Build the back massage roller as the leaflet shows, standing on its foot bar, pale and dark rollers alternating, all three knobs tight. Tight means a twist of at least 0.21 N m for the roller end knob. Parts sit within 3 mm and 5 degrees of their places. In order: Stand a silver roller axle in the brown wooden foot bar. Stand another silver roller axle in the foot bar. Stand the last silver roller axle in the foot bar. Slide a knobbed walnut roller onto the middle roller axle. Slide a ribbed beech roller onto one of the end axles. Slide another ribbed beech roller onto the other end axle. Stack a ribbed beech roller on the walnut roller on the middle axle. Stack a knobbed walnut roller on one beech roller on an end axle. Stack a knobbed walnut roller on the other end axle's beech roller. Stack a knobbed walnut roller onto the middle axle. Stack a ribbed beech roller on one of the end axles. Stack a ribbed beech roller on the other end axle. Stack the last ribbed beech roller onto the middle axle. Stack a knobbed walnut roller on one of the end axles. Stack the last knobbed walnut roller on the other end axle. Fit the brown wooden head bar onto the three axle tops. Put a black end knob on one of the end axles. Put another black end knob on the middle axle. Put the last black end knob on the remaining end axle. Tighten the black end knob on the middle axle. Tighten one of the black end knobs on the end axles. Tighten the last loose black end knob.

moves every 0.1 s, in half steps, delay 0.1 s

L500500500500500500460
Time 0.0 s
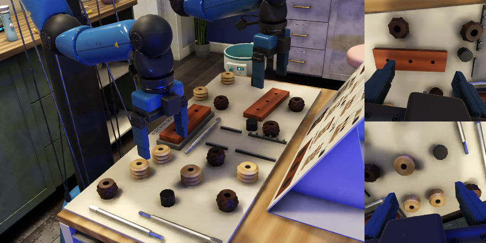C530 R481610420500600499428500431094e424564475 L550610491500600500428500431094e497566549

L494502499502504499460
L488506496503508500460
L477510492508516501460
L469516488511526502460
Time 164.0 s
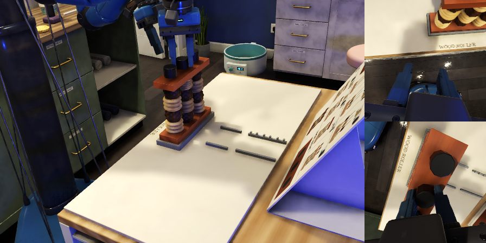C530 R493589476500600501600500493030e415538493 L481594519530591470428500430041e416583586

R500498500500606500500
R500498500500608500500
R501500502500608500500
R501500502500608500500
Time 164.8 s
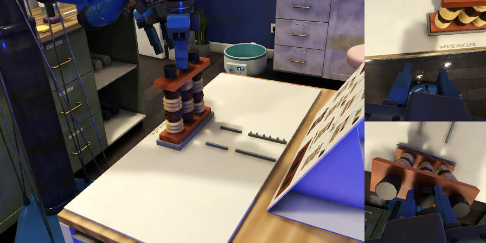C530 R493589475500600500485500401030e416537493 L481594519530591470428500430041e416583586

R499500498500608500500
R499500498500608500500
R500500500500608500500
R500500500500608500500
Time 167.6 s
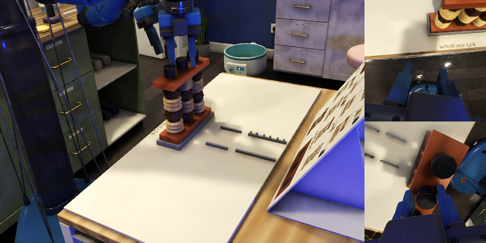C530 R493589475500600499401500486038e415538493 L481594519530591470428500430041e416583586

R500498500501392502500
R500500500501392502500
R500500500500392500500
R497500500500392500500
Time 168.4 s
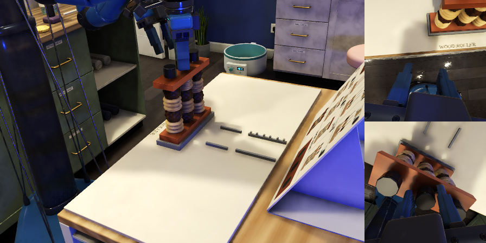C530 R493589476501600500522500403038e415538493 L481594519530591470428500430041e416583586

R500498500500392500500
R500500500500394500500
R500500500500394500500
R499500498500392500500
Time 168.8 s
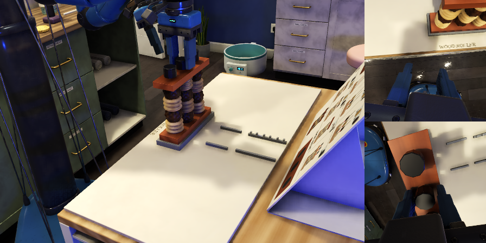C530 R493589476500600500587500451038e415538493 L481594519530591470428500430041e416583586

R499500498500392500500
R500500500500392500500
R501498502500394500500
R498498501500394500489
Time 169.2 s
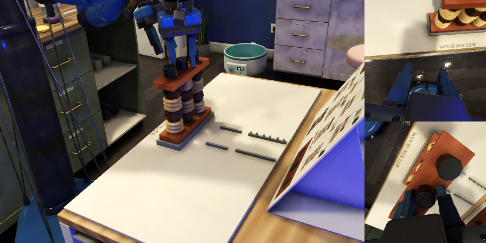C530 R493589476500600501595500531038e415538493 L481594519530591470428500430041e416583586

R498498501500392500500
R500498500500408500500
R500498500500484500500
R499498498500566500500
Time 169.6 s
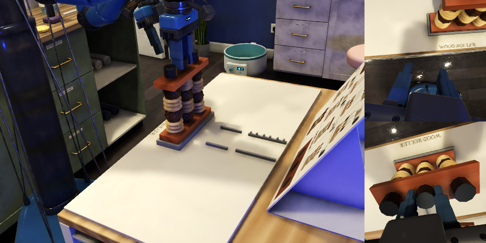C530 R493589476499600500555500584030e415538493 L481594519530591470428500430041e416583586

R497500500500602500500
R498500501500608500500
R500498500500606500500
R503498500500606500500
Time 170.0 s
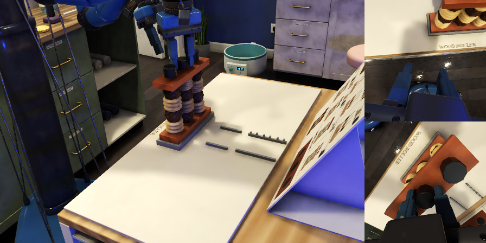C530 R493589476500600501594500534030e415538493 L481594519530591470428500430041e416583586

R503498500500608500500
R500498500499608498500
R500500500499608498500
R502500499500608500500
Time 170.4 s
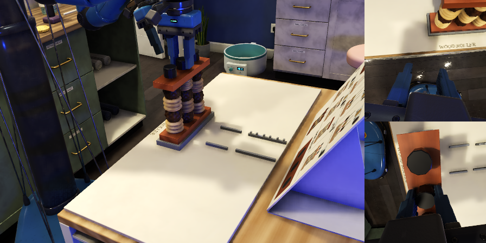C530 R493589476500600501583500445030e415538493 L481594519530591470428500430041e416583586

R502500499500608500500
R502500499499608498500
R500500500497608500500
R498500501498608501500
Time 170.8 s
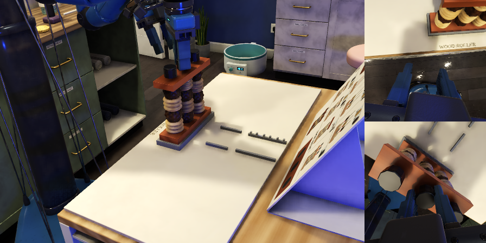C530 R493589475500600500516500401030e415538493 L481594519530591470428500430041e416583586

R498500501500608500500
R497500500500608500500
R500498500500606500500
R500498500500606500500
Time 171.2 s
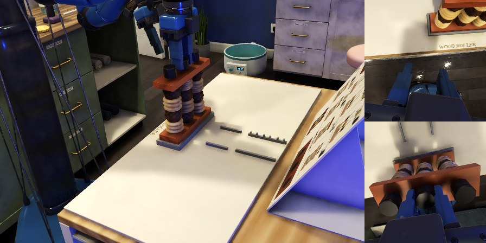C530 R493589475500600499438500422030e415538493 L481594519530591470428500430041e416583586

R501498502500608500500
R501498502500608500500
R500498500500608500500
R500498500499608498500
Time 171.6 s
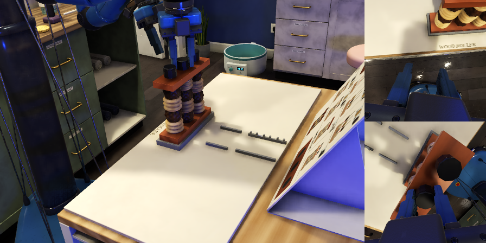C530 R493589475499600499400499493030e415538493 L481594519530591470428500430041e416583586

R499500498499606498500
R499500498499608498500
R500500497500608500500
R502500499500608500514
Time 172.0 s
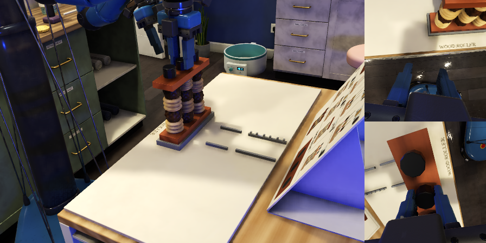C530 R492589475499600500427499569030e415538493 L481594519530591470428500430041e416583586

R502500499499608498508
R500498500497600500500
R499498498497560500500
R500500500499520498500
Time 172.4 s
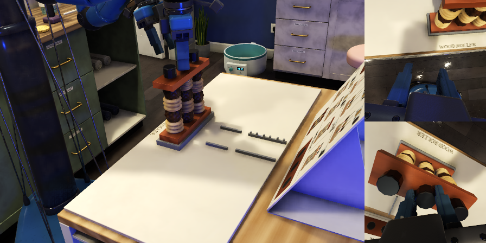C530 R493589475499600500494500600038e415538493 L481594519530591470428500430041e416583586

hold
hold
R500498500
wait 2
R500498500500454500500
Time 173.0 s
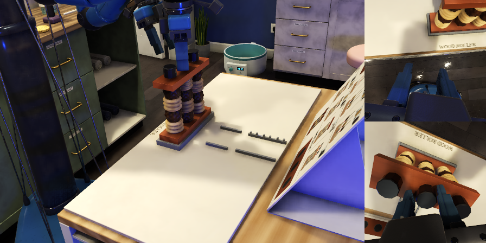C530 R493589475500600500498500600038e415538493 L481594519530591470428500430041e416583586

R500498500500408500500
R500498500500394500500
R500500500500394500500
R500500500500392500500
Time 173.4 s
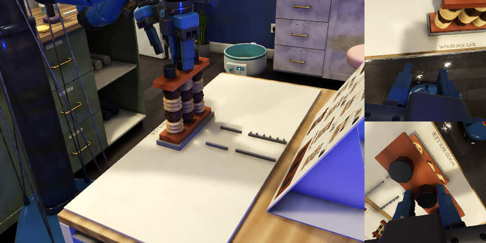C530 R493589475500600500437500578038e415538493 L481594519530591470428500430041e416583586

R498500501501392502500
R498500501500392500500
R500500500500394500500
R500500500500394500500
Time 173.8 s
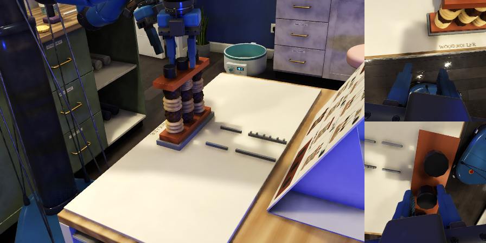C530 R493589475500600500401500517038e415538493 L481594519530591470428500430041e416583586

R500498500500392500500
R497502500500392500500
R499500498500392500500
R500500500500392500500
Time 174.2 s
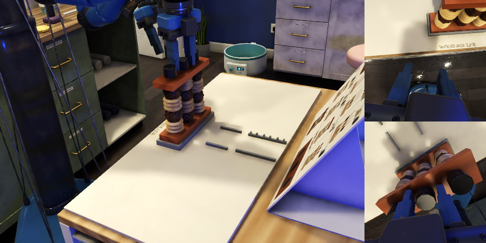C530 R493590475500600499428500431038e415538493 L481594519530591470428500430041e416583586

R500498503500394500500
R500498503500394500500
R500498500500392500500
R500500500500392500500
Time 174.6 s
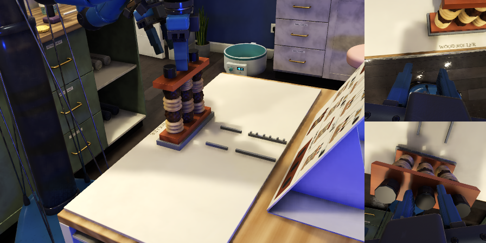C530 R493589475501600500502500400038e415538493 L481594519530591470428500430041e416583586

R498500501500392500500
R498500501500394500500
R500500500500394500500
R500498500500392500500
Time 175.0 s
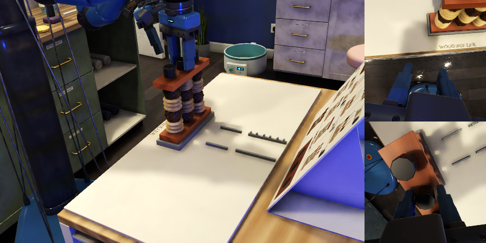C530 R493590476500600501575500434038e415538493 L481594519530591470428500430041e416583586

R500498500500392500500
R500500500500392500500
R500500500500392500500
R498500501500392500500
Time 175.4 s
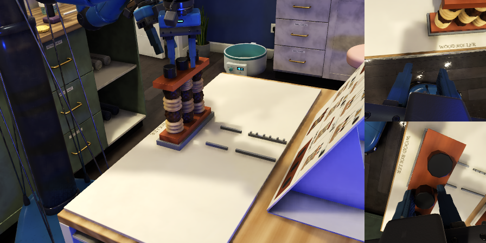C530 R493589476500600501599500511038e416538493 L481594519530591470428500430041e416583586

R498500501500394500488
R500500500500394500500
R500500500500408500500
R499500498500484500500
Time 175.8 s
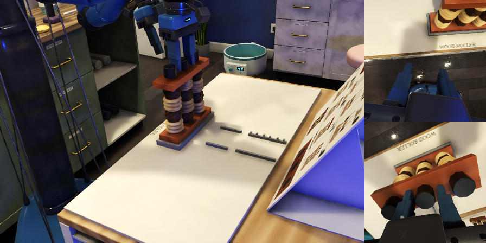C530 R493589476499600500561500579038e416538493 L481594519530591470428500430041e416583586

R497500500500564500500
R500498500500600500500
R500496500500608500500
R500498500499608498500
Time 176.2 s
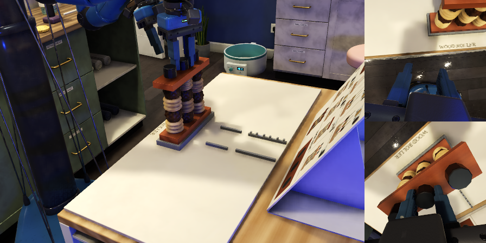C530 R493590476499600501585500552030e415538493 L481594519530591470428500430041e416583586

R500498500499608498500
R500496500500608500500
R500496500500608500500
R500496500499608498500
